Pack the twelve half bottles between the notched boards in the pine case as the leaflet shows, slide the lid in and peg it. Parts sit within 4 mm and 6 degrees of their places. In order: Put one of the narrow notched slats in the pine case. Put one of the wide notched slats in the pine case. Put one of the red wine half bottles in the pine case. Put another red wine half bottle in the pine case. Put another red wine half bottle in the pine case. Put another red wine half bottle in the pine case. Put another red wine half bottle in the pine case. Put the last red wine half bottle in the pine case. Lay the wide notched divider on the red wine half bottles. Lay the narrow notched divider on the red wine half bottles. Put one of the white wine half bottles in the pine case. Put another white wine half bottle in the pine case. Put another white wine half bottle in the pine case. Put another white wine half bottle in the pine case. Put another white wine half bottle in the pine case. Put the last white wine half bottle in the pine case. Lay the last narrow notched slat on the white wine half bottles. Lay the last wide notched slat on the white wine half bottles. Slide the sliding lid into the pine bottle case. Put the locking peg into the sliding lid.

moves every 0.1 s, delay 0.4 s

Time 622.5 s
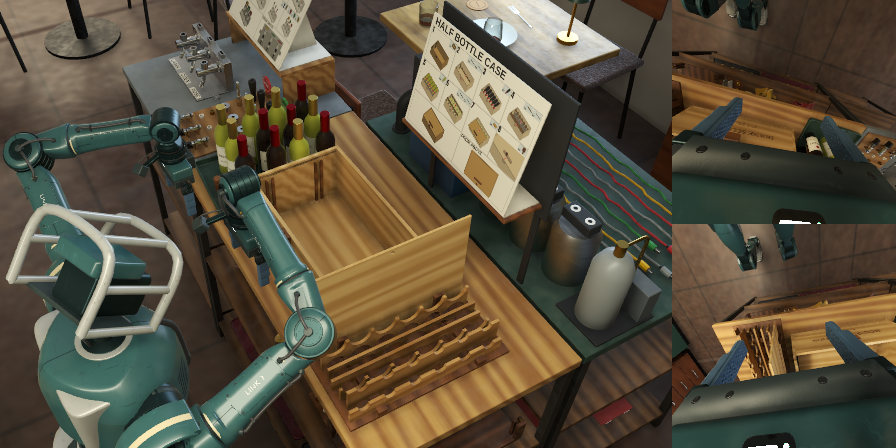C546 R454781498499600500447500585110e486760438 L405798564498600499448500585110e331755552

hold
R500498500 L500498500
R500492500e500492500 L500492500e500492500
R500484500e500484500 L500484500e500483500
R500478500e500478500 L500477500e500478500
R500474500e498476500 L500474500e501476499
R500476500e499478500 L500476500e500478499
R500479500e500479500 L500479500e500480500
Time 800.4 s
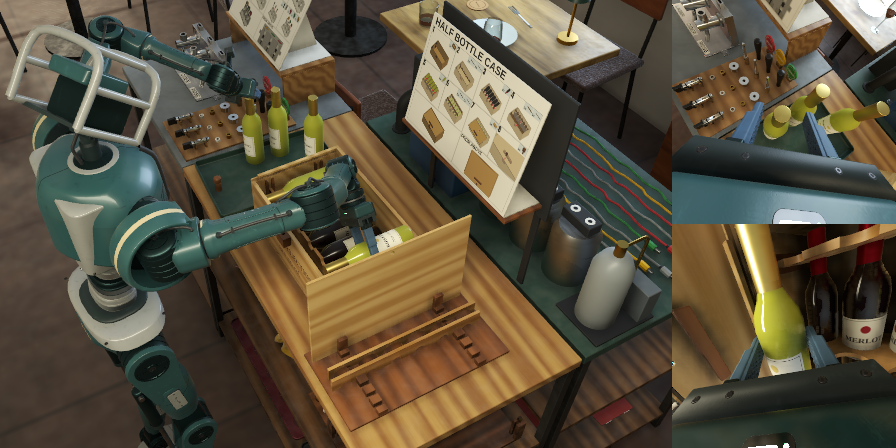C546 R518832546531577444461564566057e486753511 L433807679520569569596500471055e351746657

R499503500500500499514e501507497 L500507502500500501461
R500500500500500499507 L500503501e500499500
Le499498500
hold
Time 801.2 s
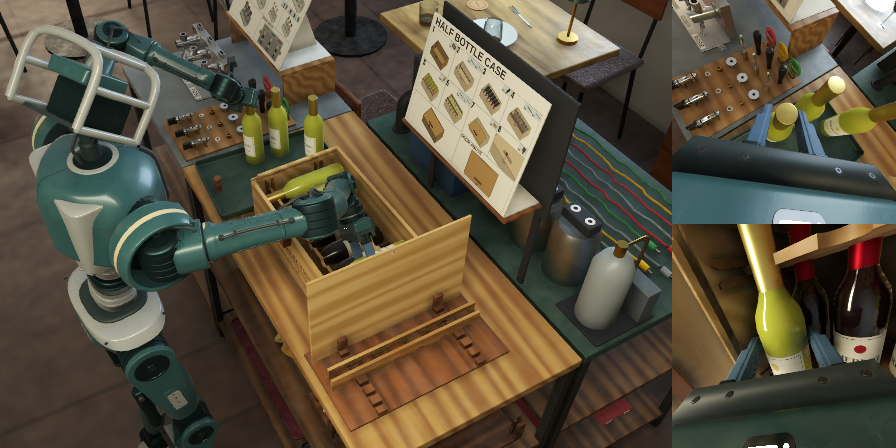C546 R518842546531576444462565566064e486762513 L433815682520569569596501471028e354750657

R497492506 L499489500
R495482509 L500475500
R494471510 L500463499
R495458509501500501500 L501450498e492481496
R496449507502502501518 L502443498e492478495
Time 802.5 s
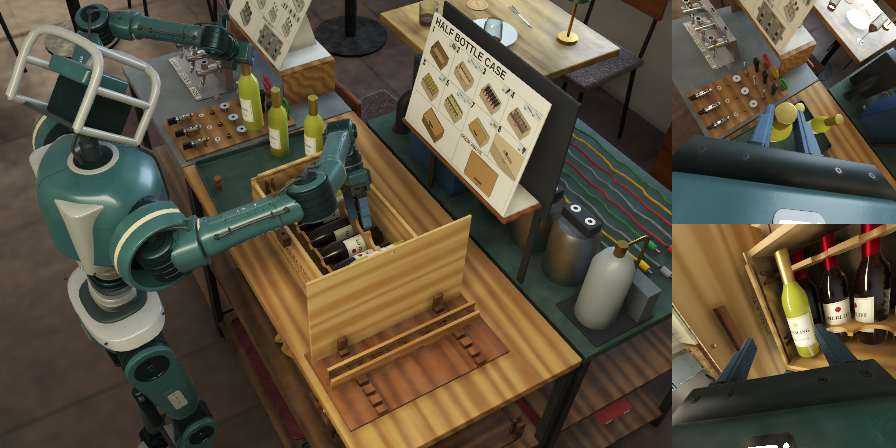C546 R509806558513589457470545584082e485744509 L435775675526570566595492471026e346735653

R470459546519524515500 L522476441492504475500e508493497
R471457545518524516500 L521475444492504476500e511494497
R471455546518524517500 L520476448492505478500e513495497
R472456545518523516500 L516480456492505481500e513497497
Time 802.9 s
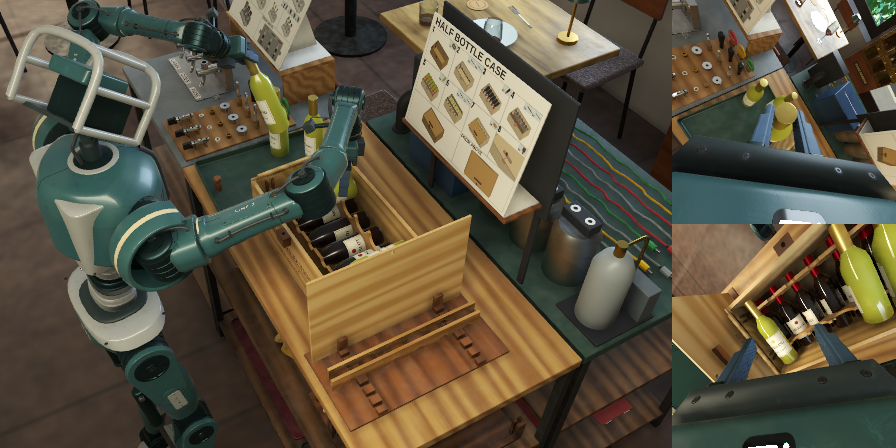C546 R499792572487598483493516598082e484742509 L441764655549565558587463469026e345733653

R476459542517520515500 L511486470494503486500e510497497
R482466534514516513500 L506491483496502492500
R489478522509511509500 L502494493
R494488511505505504500 L501496498499500497500
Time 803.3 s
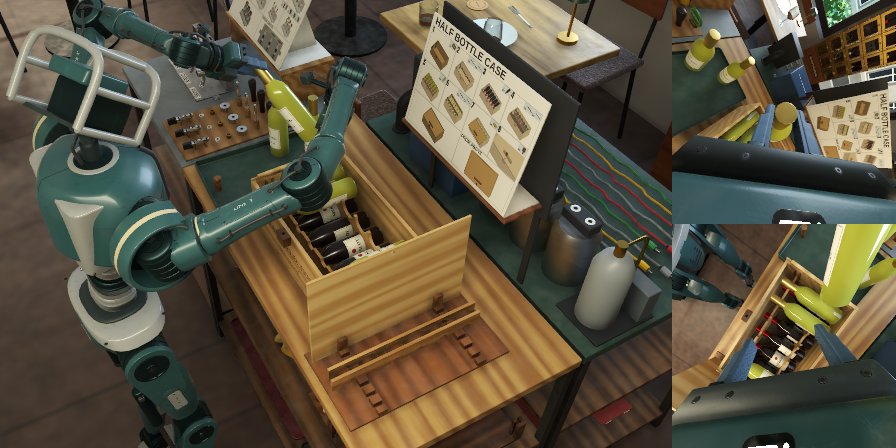C546 R486773592464592519528492596082e482739512 L450754631572550547567432470026e350730651

R498495504502502501500 L500498500
hold
hold
hold
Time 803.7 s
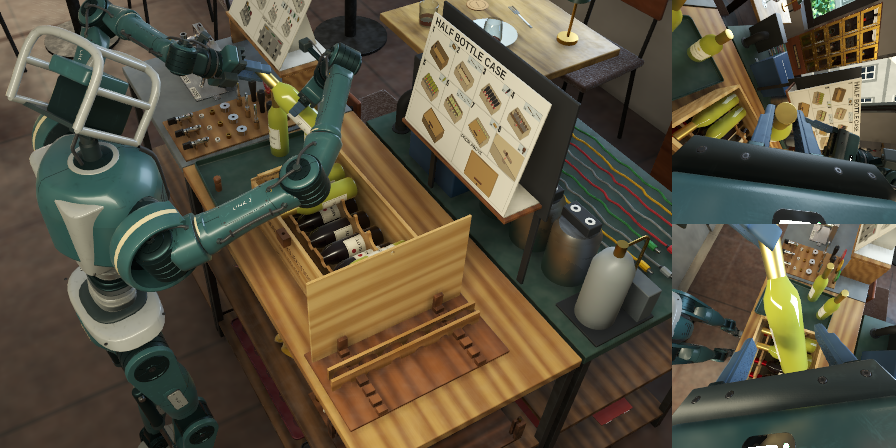C546 R477759607456577546554481582082e482738513 L453751621579544541558423472026e354729650

hold
hold
R500502499
R500503499
hold
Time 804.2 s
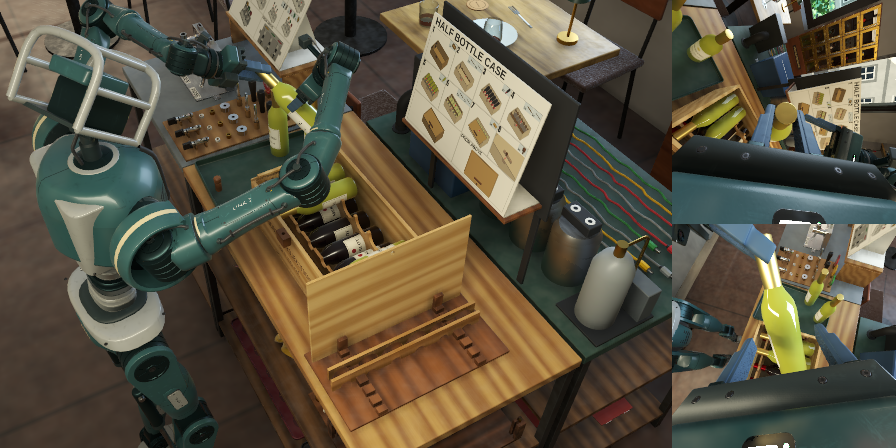C546 R477758607456576548555481581082e481738513 L453751622579544542557423472026e354729650

hold
hold
R498503501500500501500
R495507504
R491513508501500501500
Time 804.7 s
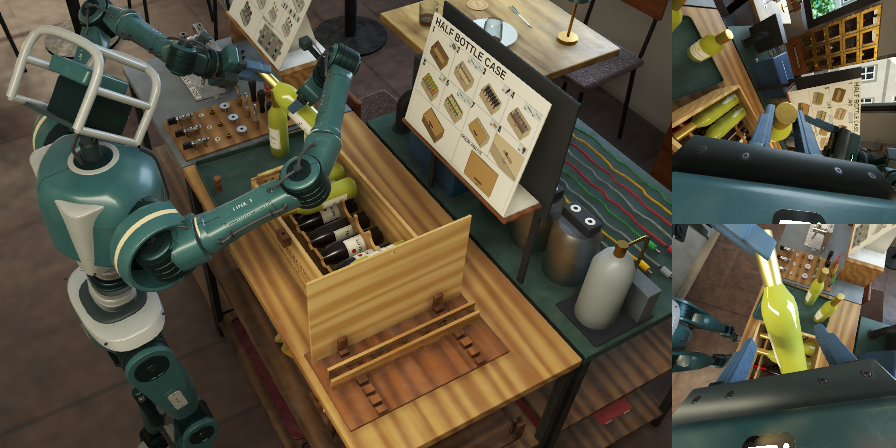C546 R477759607456576547555481581082e482739513 L453751622579544542557423472026e354729650

R488518510501500501500
R488519510500501502500
R490516509
R493511506
R495505502500500500465
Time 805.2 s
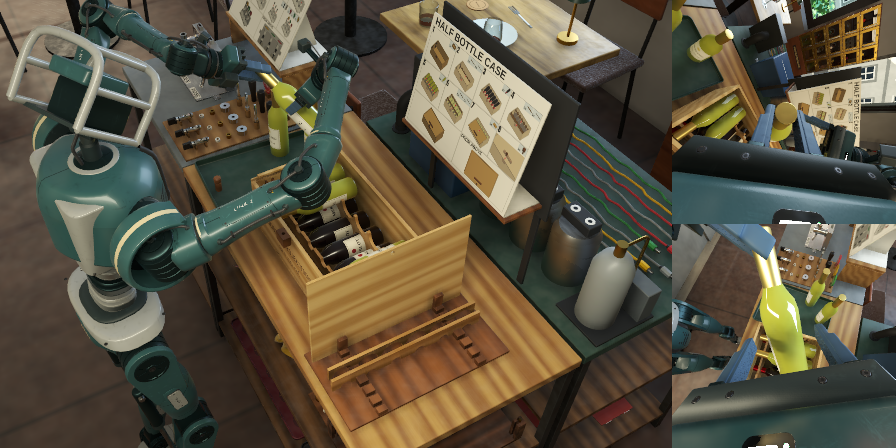C546 R475762609455576548555481581082e482740513 L453751622579544542557423472026e354729650

R498501500
hold
hold
hold
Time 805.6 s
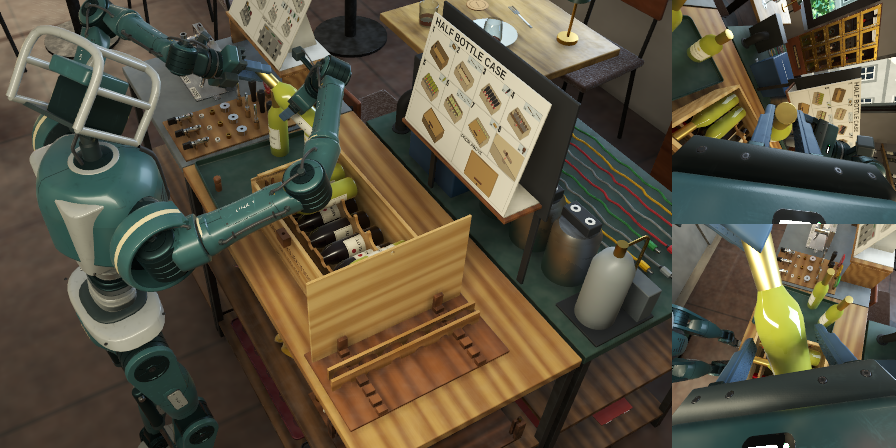C546 R471769613454575548556482581082e483744515 L453751622579544542557423472026e354729650

hold
L500498500500500497514
hold
hold
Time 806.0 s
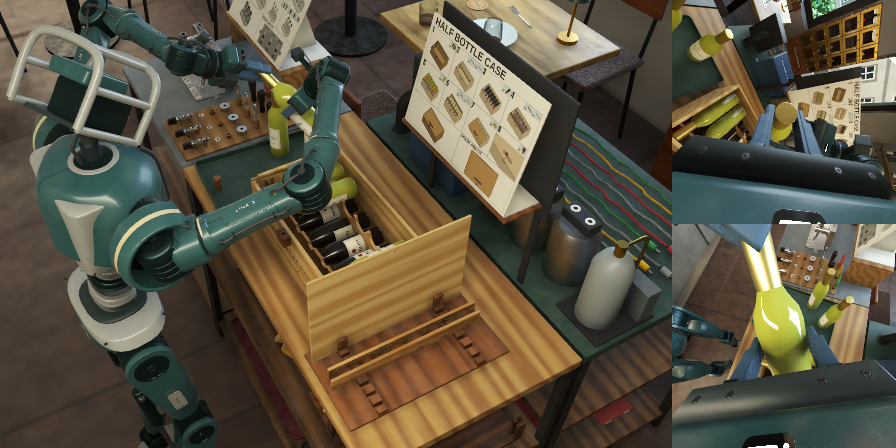C546 R471769613454575548556482581057e483744515 L453751621579544541557423472026e354729650

hold
R500497499
R503500498 L496499498
R507504495500499500500 L493498497500500501515
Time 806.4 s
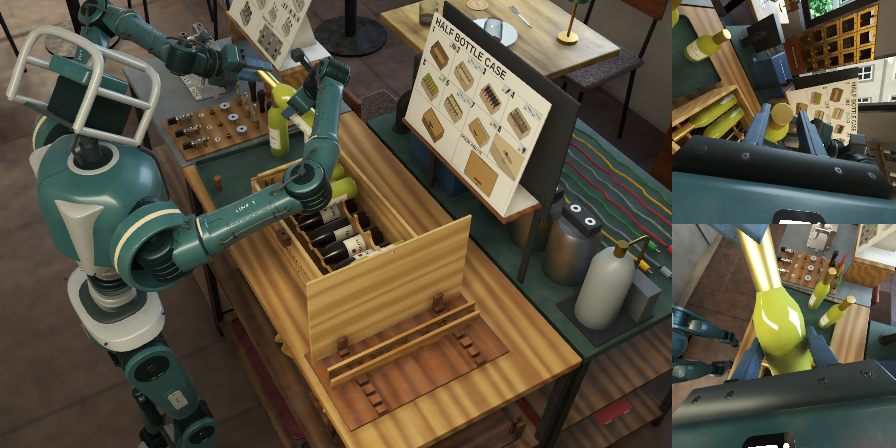C546 R470770613454575548556482581057e483744515 L454750622580543541556422472040e353729650

R513510489498497497500 L491499500502500504500
R518516483496494494500 L492505507504500507500
R521522476492489490500 L500515522506501512500
R522526469489484487500 L510525537509501517500
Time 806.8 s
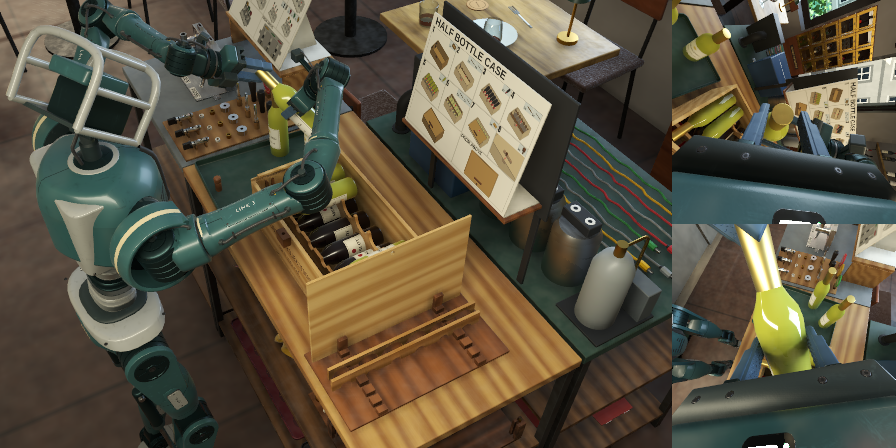C546 R471770613454575548556482581057e483744515 L453750621581542541555422472040e353729650

R522526465488480485500e499495501 L519534545510501519500
R523527462487479484500e499494499 L525539547509502518500
R524526461486478484500 L526540548509502517500
R524525461486478484500 L525540549509502517500e526508498
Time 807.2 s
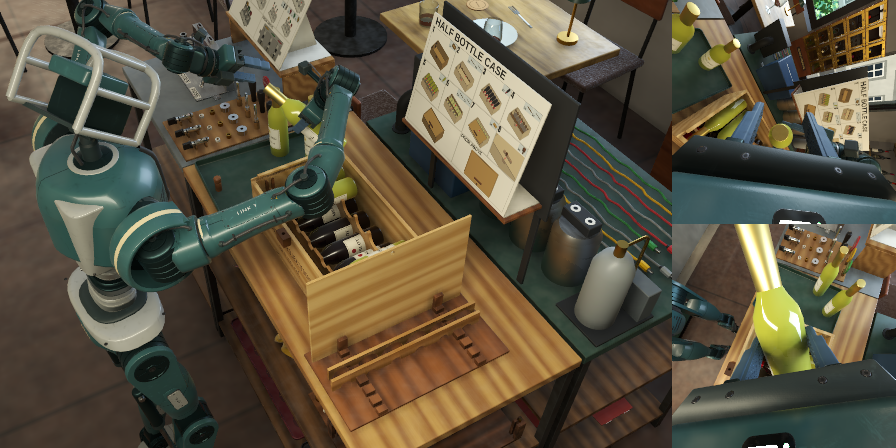C546 R478778606457582538546484587057e484746514 L451753625576548544563430468055e351729650

R523524463486478485500 L525540549509502517500
R523523464485478485500 L525540548509502516500
R522522465484478485500 L523542545509502516500
R522521466484478486500 L520544542509503515500
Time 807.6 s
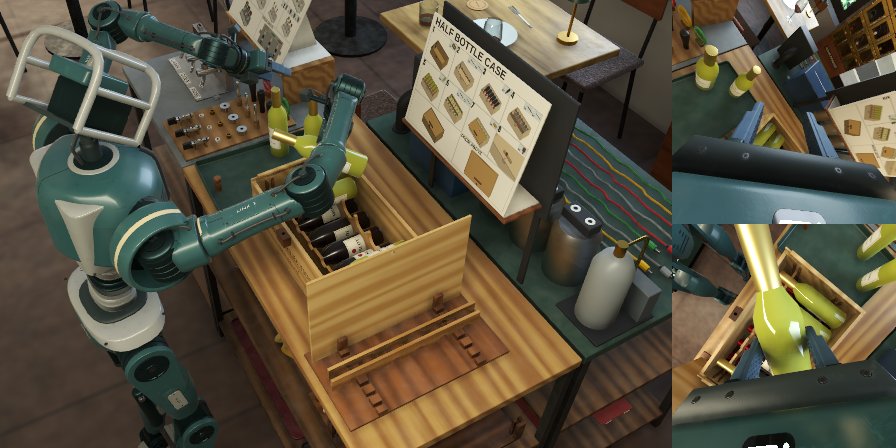C546 R489790590469595509514495599057e484745514 L461769646562561550579455458055e359734651

R522520469483479487500 L515540533508503512500
R520520472482481487500 L511535524506502510500
R516521478483484489500 L507523512503501506500
R512523484486488491500 L503513504e508504496
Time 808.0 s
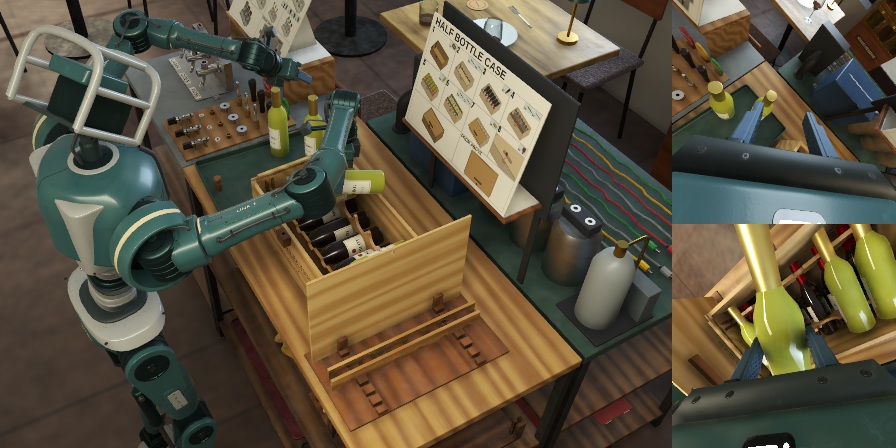C546 R499801575493598481482517597057e484745512 L472787667546568557585483451055e374739649

R507520491491492494500 L500505500501500500500
R503515496496496497500e499504505
R500507499
R499502501 L500500500
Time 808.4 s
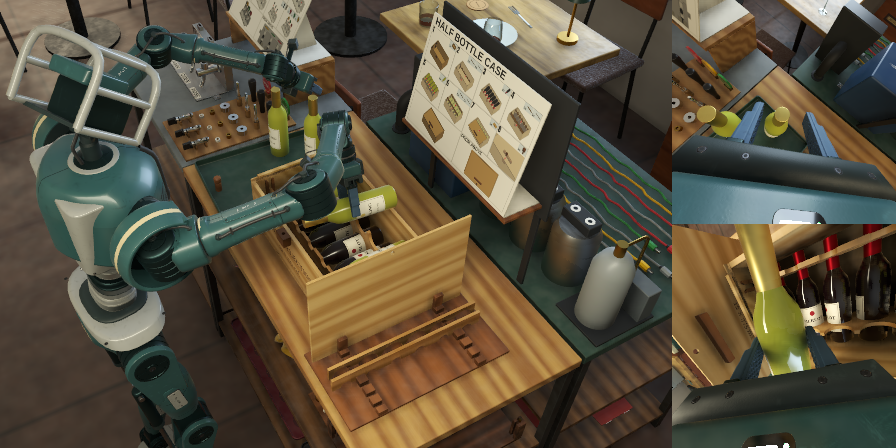C546 R508813562520588456460548578057e484748514 L477802678537570561585501447055e384748646

hold
hold
R500497500
hold
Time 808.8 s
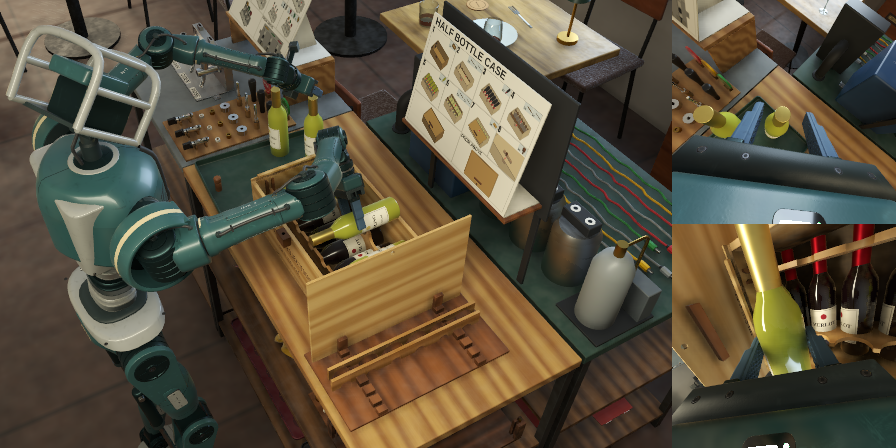C546 R510819560526584452458554573057e484749515 L477803678537569562585501448055e385747645

hold
hold
R499497501
R499496501
R499496501
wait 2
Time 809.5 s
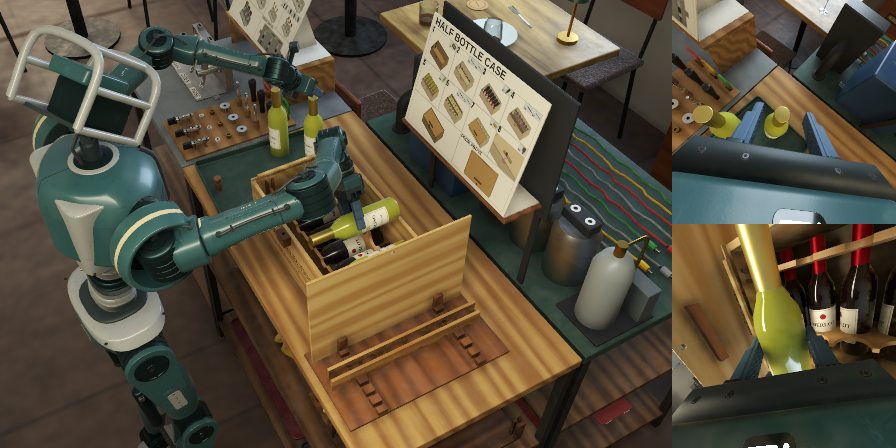C546 R510819561526584453458554573057e484750515 L477803678537569562585501448055e385747645

R500504501 L500502500
R500513501 L500504500
R501526500 L501508501
R502535501 L502511502
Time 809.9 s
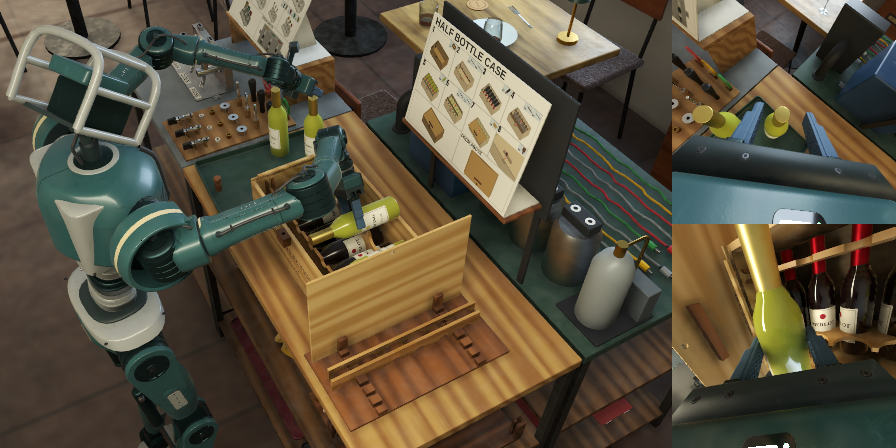C546 R510818561526584453458554573057e484749515 L477803678537569562585501448055e385747645

R501538500 L503515503
R500533500500500499500 L502516504
R500524501 L501515504
R500515501 L501513503
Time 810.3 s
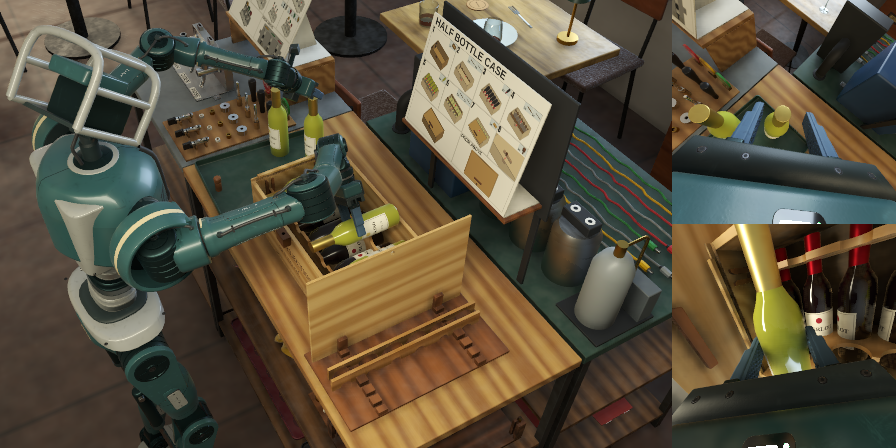C546 R510827561526584453458554573057e484753516 L478806679537570562585501448055e385749645

R500507500 L500510502
R500502500500500499514 L500507501500500500461
R499500500500500499507
R499500500500500500500
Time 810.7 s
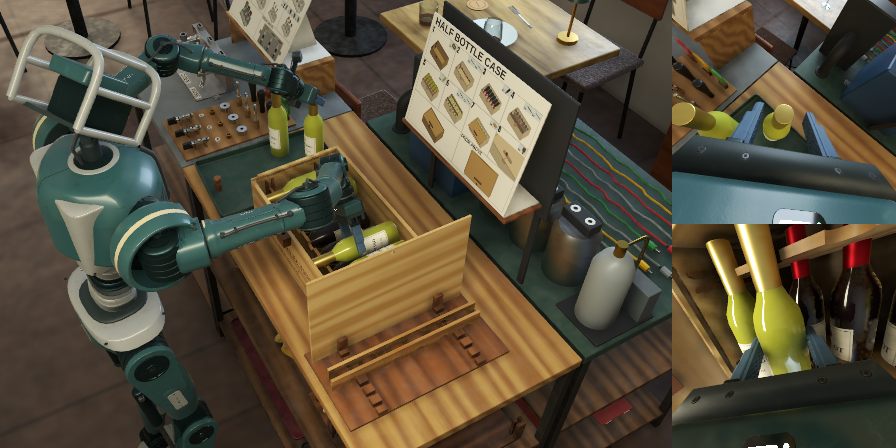C546 R510841561526584452458554573057e484762519 L479813680537570561585501448055e387753645

hold
hold
R500500500
hold
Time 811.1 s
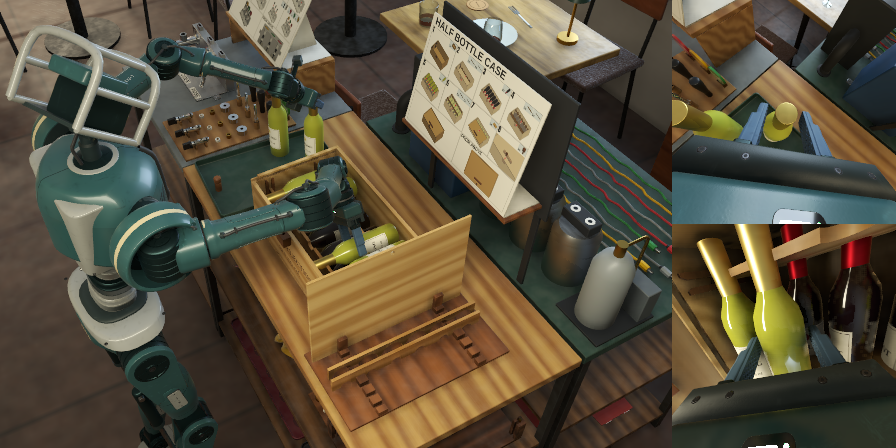C546 R510842561527584453458554573070e484763520 L479815681537570561585501448040e388755645

hold
L500499500
R498496502 L500495500
R496490505 L500489500
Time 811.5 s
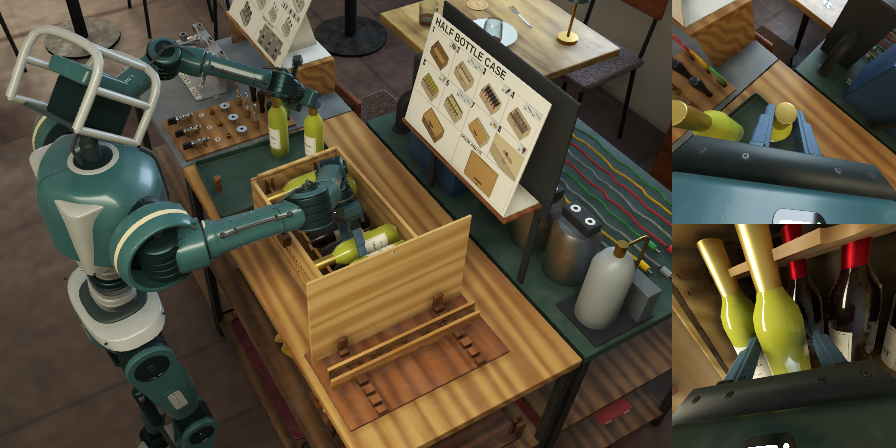C546 R510842561526584452458554573064e484763520 L479815681537570562585501448026e388755645

R495480507 L500475500
R494469508 L500462499
R493457507501501500500 L500450498e495475498
R493448505502502501518 L499443499e494472497
R491447507506507504500 L499438498501500497500e491474498
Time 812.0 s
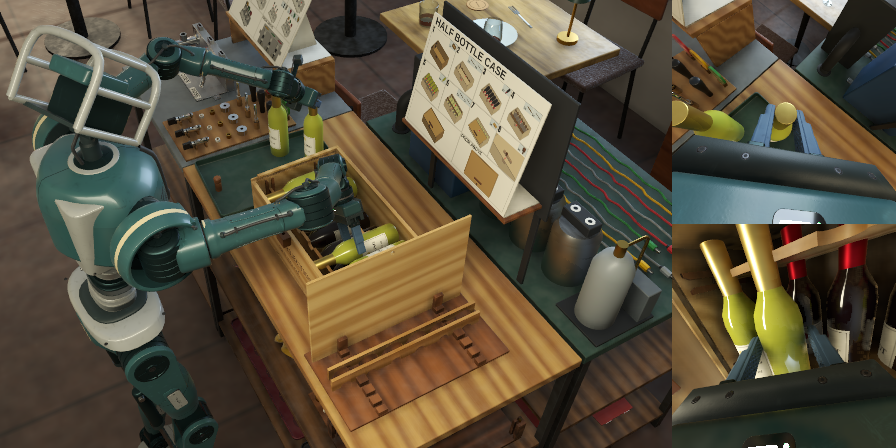C546 R510841562526584452458554573064e483762520 L479814681537570561585501448026e388754645

R488450512510513508500 L497439493500499495500e489475498
R484456517514518511500 L493445481497499491500e481475502
R480460522517522513500 L489453469494498486500e473477506
R477460526517524514500 L484463457492497481500e466482509
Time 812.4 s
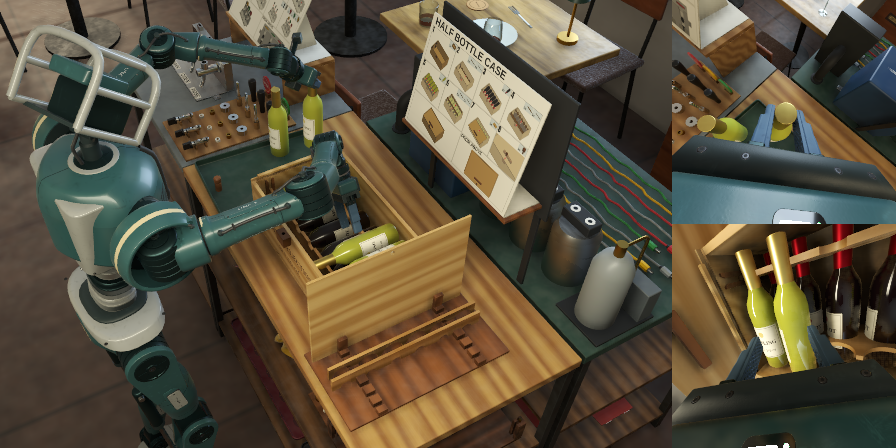C546 R507823565525585453459553574065e483753519 L479795680537570561585501448026e386745644

R476459529518524514500 L480471449490496479500e464488510
R476458532518524514500 L478476444489497479500e465492509
R477458532518525515500 L476477444489497478500e468494507
R476456533518525516500 L476479442489498478500e473496505
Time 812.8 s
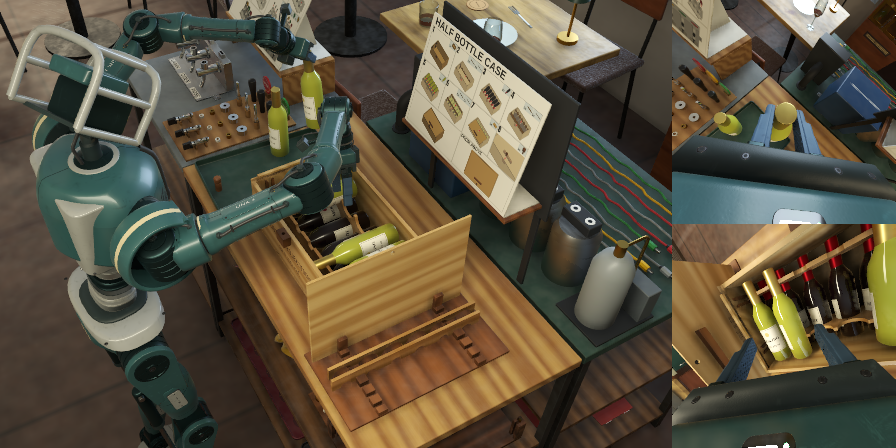C546 R500803573501595469474531592082e483745516 L476772673544568558585487450026e377734645

R478454533517524516500 L477479442489498479500e480497503
R479454534517523516500 L478480446489498480500e485497502
R480456533516522515500 L479481453489499482500e488497501
R484464527513517513500 L485485466492500486500
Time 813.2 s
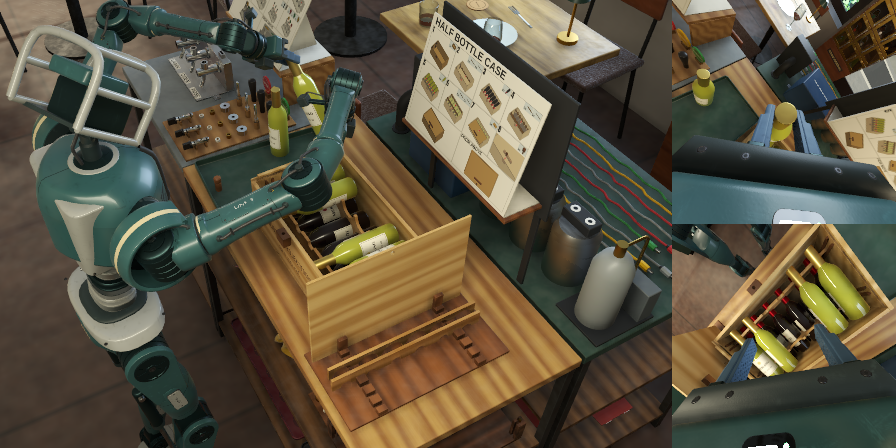C546 R489783588471596504512499599082e482741514 L465760647565558550576450459026e359730649

R489474520509512510500 L491490479495500490500
R494486512505507505500 L497494491497499494500
R497495505 L499497497
R499499501501500500500
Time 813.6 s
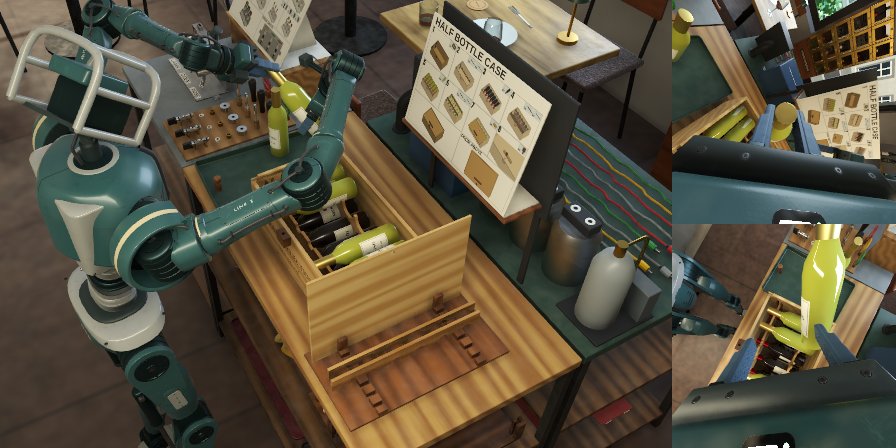C546 R479763602458582539546483587082e482739512 L456752625578546543561427469026e354728650

hold
hold
hold
hold
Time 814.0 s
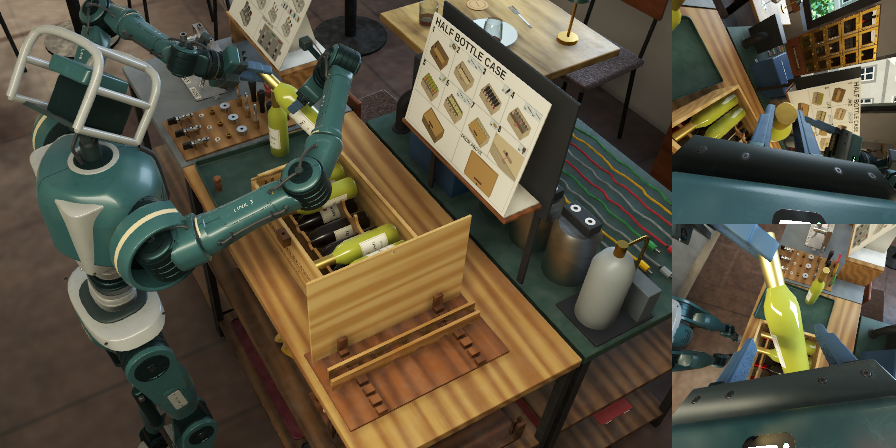C546 R477758606456576547555481582082e482739512 L454751621579544542557423472026e355728649

hold
R500501499
R500502499
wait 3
R497503502
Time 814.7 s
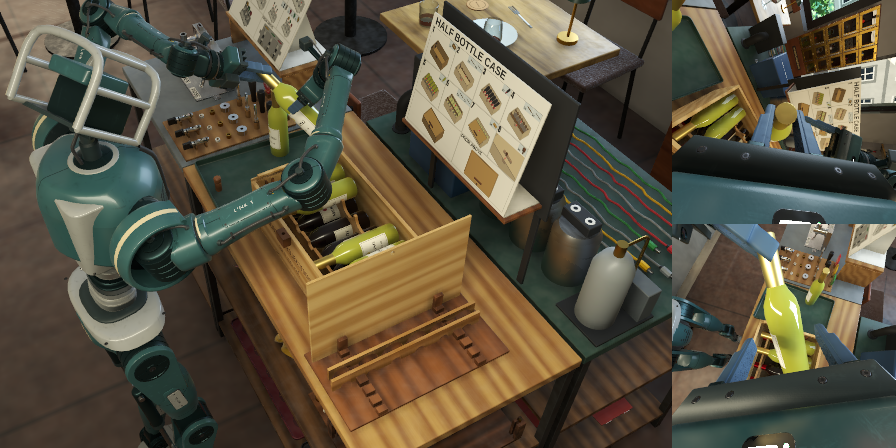C546 R477759606456576548554480582082e482739512 L454751621579544542557423472026e355728649

R495507505500500501500
R492513510
R489518513501501501500e500506505
R489519512501501501500e501507504
R491516510501500501500e501508506
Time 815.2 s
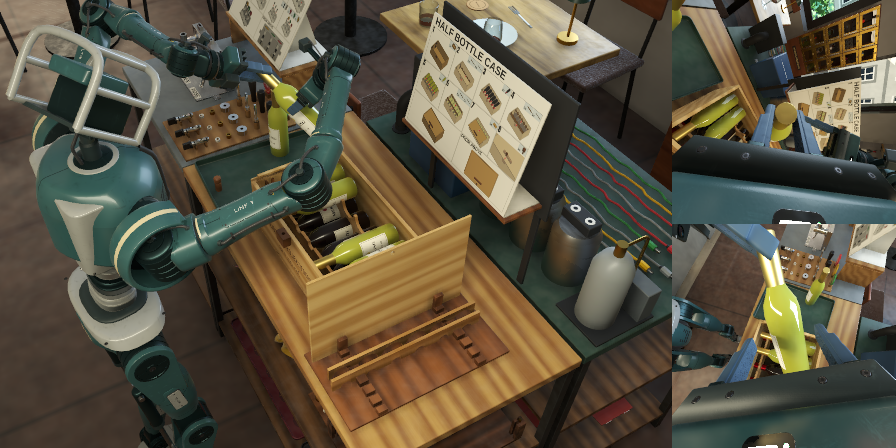C546 R476760607456576547554481582082e483740512 L454751621579544542557423472026e355728649

R494511507e500505504
R496506503500500501465
hold
R499500500
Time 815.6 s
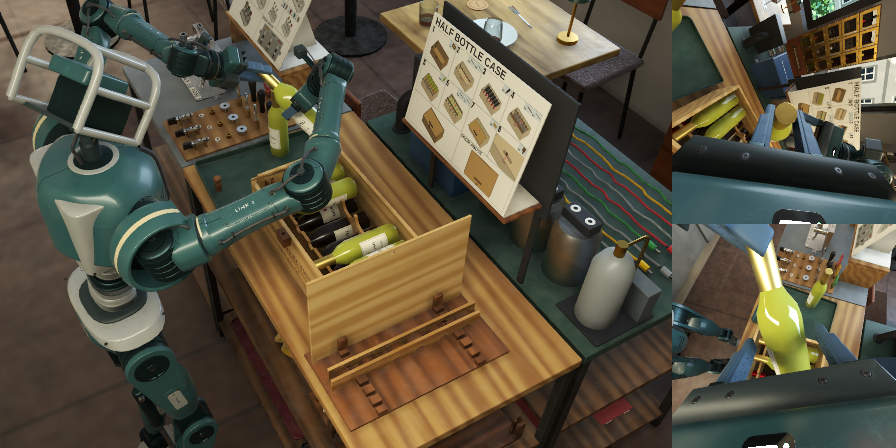C546 R473767612455575548555481581082e483742514 L454751621579544542557423472026e355728649

hold
hold
hold
L500498499499500498514
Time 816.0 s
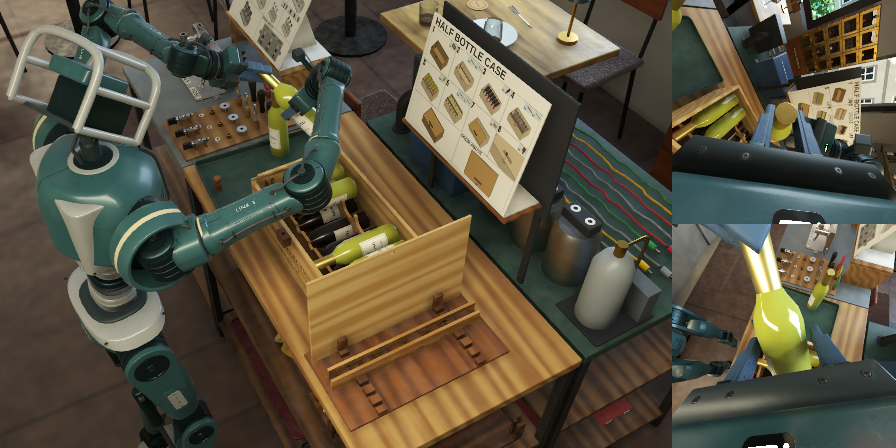C546 R471770613454574549555481581064e483744515 L454751621579544542557423472026e355728649

hold
hold
L499502500
R500497499
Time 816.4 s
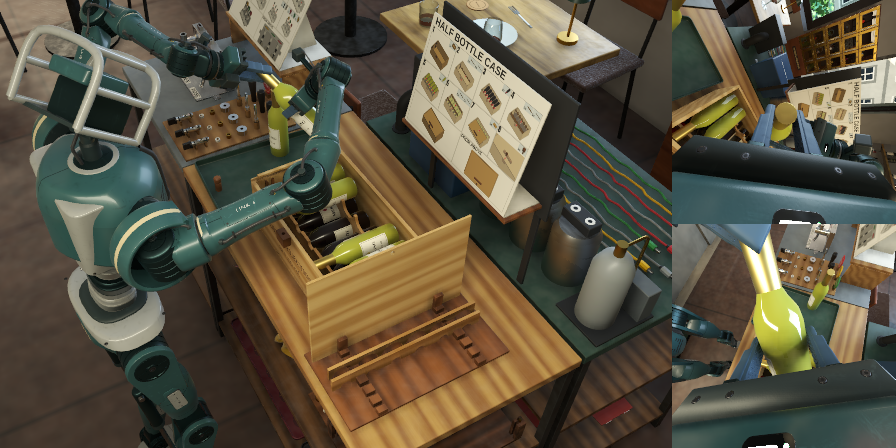C546 R471770613454574548555482581057e483744516 L454750621580543542557423472033e355728649

R503500497 L496499499
R507504495500500499500 L491498498500500500515
R511511491498497497500 L487499502501500503500
R514517486495493494500 L485504509503499507500
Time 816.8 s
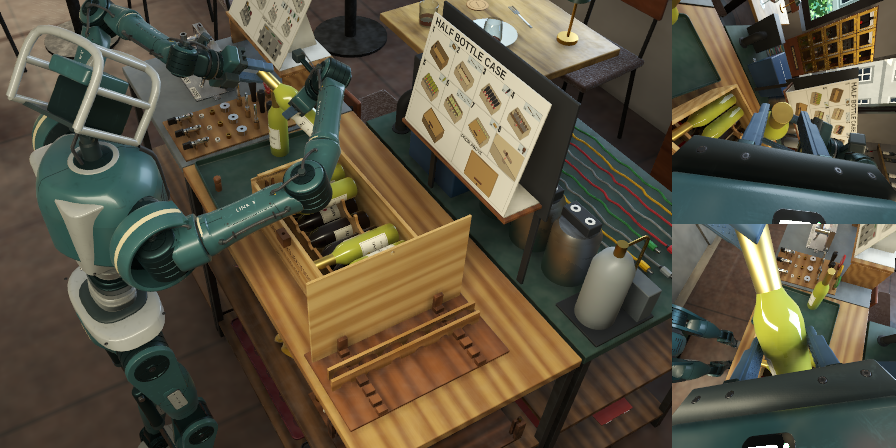C546 R471770614454574548555482581057e483744516 L454750621580543542556422473040e354728650

R517523480492488490500 L488515526505497513500
R517526476490484486500 L493527542507496517500
R517528474488481484500 L498536553508495519500e498508504
R517528474487479483500 L502539557508495520500
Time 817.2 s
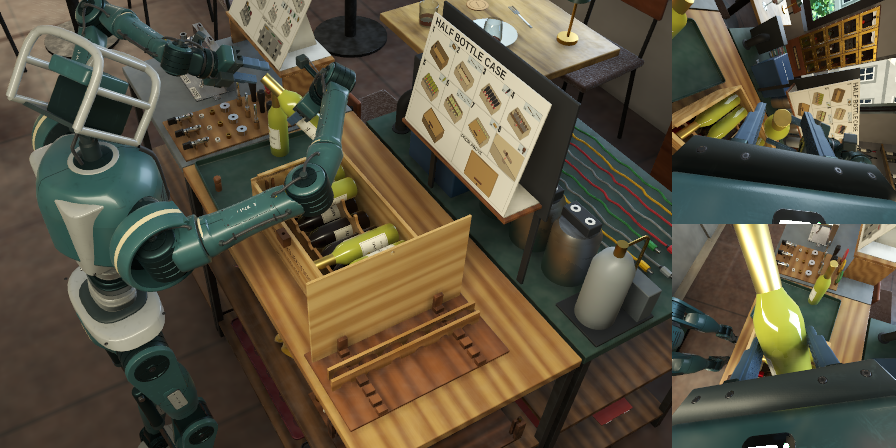C546 R475774611455577545552482583057e483745515 L450750622579545543558424472054e352728650

R517526473487478484500 L503539555507496519500
R518526472487478484500 L503540553507497518500
R517525473487478484500 L503540553507497518500
R517524473486478485500 L503540553506497518500
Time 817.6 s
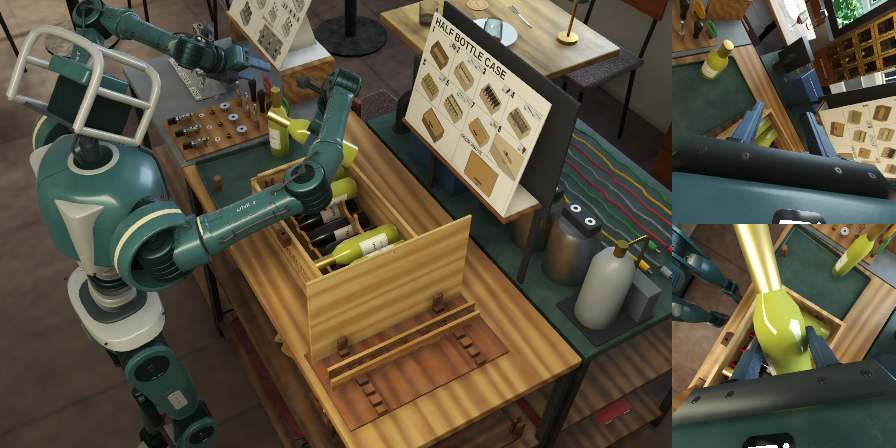C546 R483787601464591521526488596057e483746517 L448763641562558553577445469055e349731652

R517522475484478485500e496496507 L503542552506497517500e523510499
R517521477483479485500e494496510 L502544550506497517500e525512499
R516518479482481486500 L500539541505498514500e523514499
R515518481482482487500 L499532530504499511500e518513499
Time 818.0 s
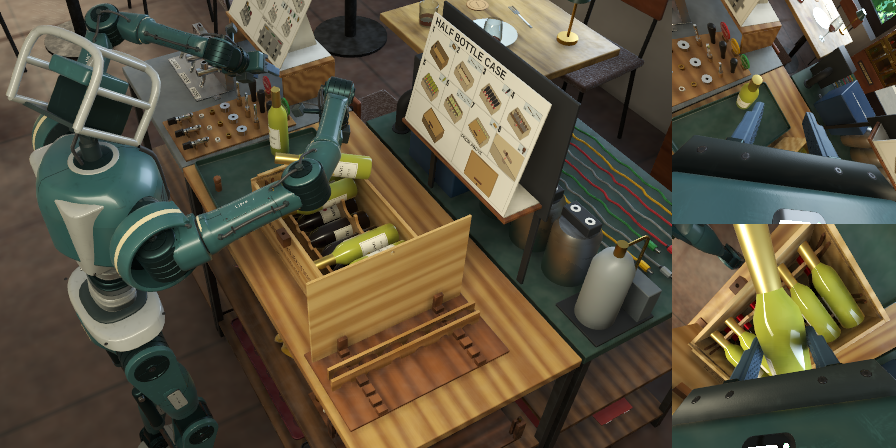C546 R490798589484598494491505599057e482746519 L450780665542567561591472469055e354736653

R511519484483485489500 L500521516503500506500e512509499
R508520488486489492500 L501512506e507504499
R504518493490493495500 L501505501501500500500e503503500
R502514498495496497500 Le501501500
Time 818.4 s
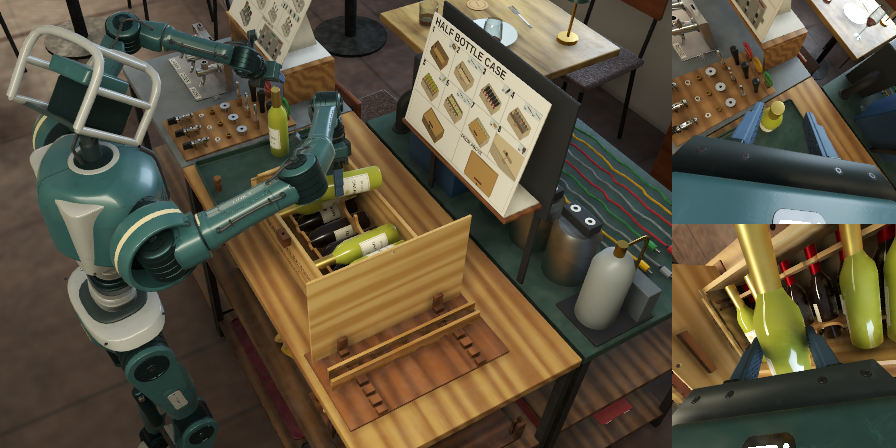C546 R498808580510594467466535587057e480746523 L450798685523570568596496471055e364742653

R501507500
R500501500
hold
hold
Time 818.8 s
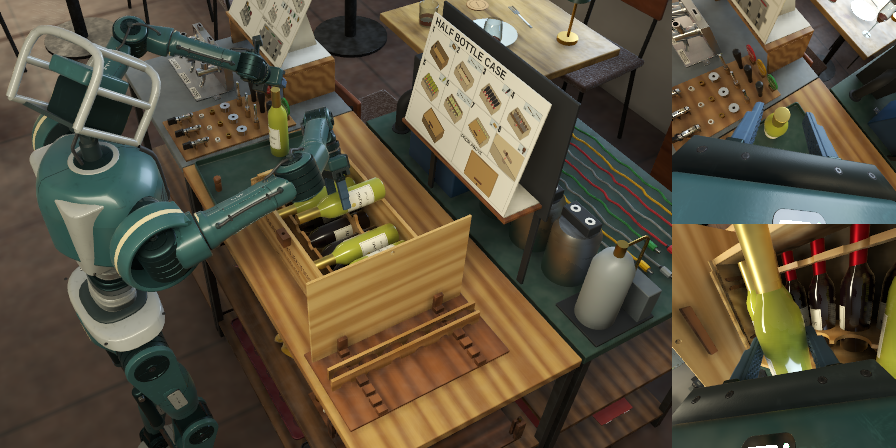C546 R501818575526584452457554573057e478750529 L451803688520569569596501471055e368744653

hold
L499500500
hold
R500496501
hold
R499497501500500499500
hold
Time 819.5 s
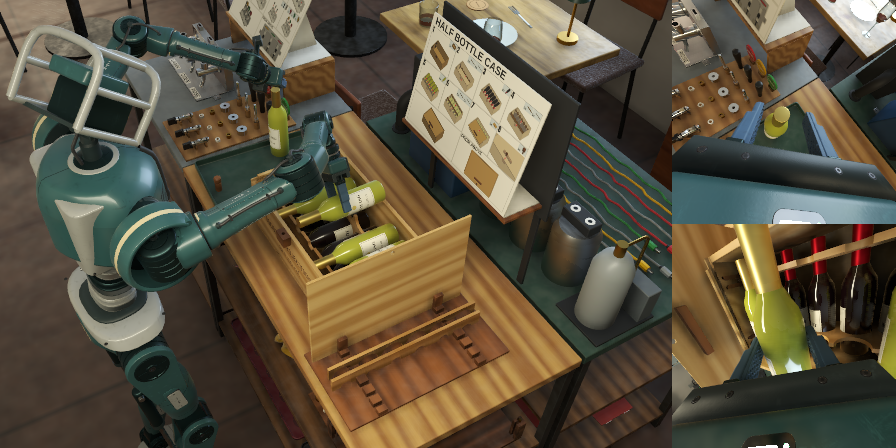C546 R501819575526584453457554573057e478751529 L451803687520569569596501471055e368744653

hold
R500505500 L500502500
R500514500 L501504501
R499528500 L501508502
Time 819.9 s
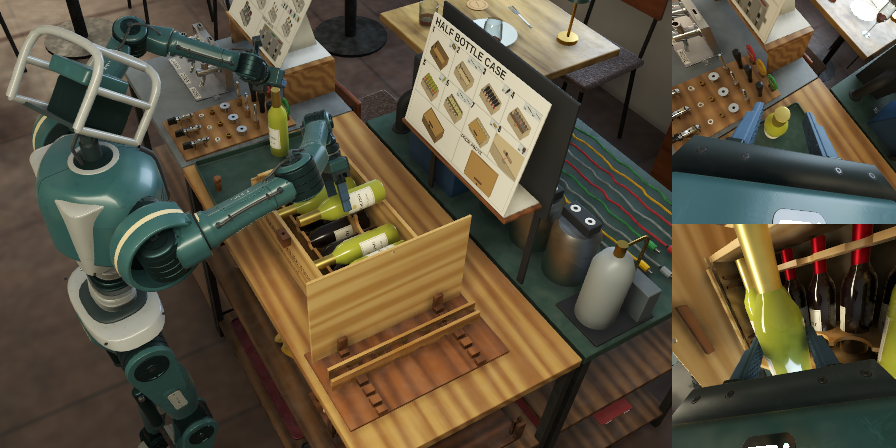C546 R501818576526584453458554573057e478751529 L451803687520569569596501471055e368744653

R499538500 L501511503
R499539500 L500515503
R501532500 L500518504
R501523500 L501517504
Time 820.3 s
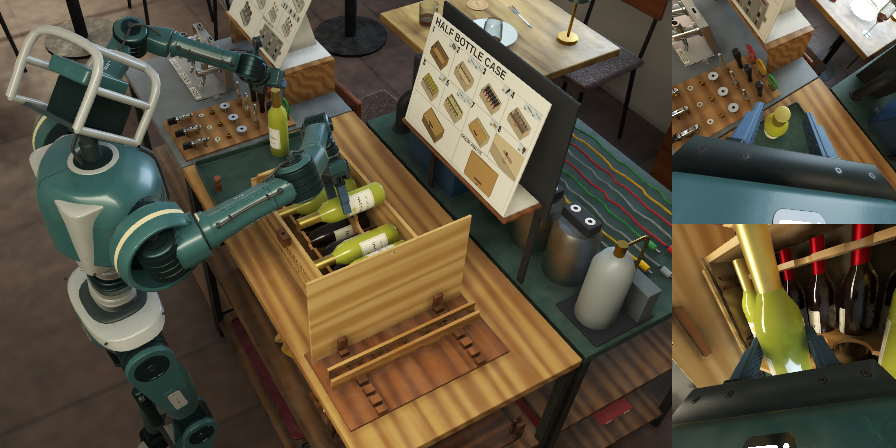C546 R501823575526584452458554573057e478755530 L451804688520569569596501471055e368745653

R500515501 L501514503
R500507501 L501509501
R499502500500500499514 L500506501500500500461
R499501500500500500507 L500503501
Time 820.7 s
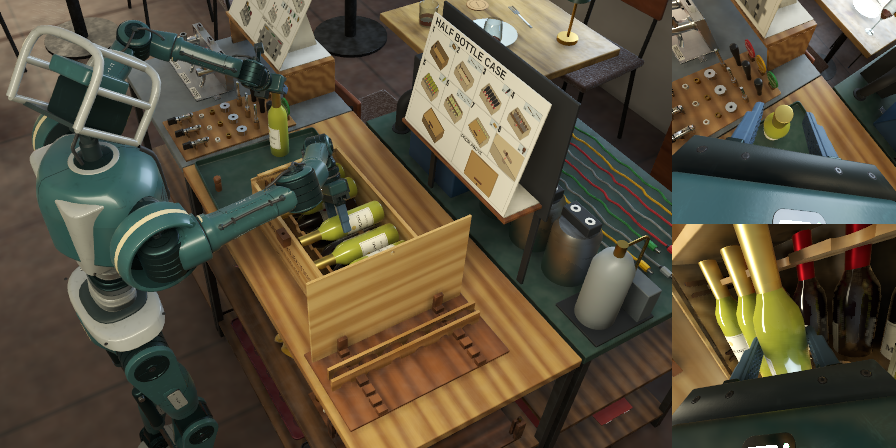C546 R501838575526584452458554572057e477762532 L451810689520569569596501471055e369748653

hold
hold
hold
hold
